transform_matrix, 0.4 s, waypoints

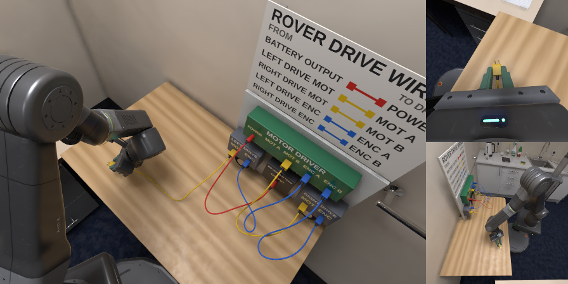R 417 -235 56, 40 51 -77, 78 -62 0, 19. Camera -67 -296 843, 45 -30 -84, -47 -88 6
matrix: 0.476 0.785 0.397 0.417 0.599 -0.620 0.506 -0.235 0.643 -0.003 -0.766 0.056; gripper: 0.019

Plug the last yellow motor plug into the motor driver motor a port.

matrix: 0.685 0.446 0.575 0.369 0.340 -0.895 0.289 -0.291 0.644 -0.002 -0.765 0.137; gripper: 0.000
